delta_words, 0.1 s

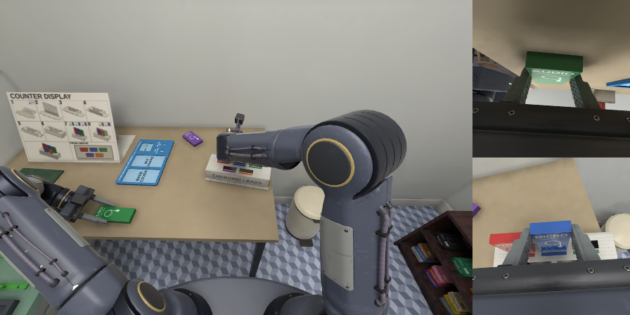R 14 508 531, 14 67 73, 98 -1 -18, 52. L -462 649 328, 79 61 -5, 7 0 100, 52. Base. Head 2 47. Camera 1467, 0 73 68, 100 0 0

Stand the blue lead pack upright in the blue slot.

R down 6 close 6 L right 0 close 6 B500500500
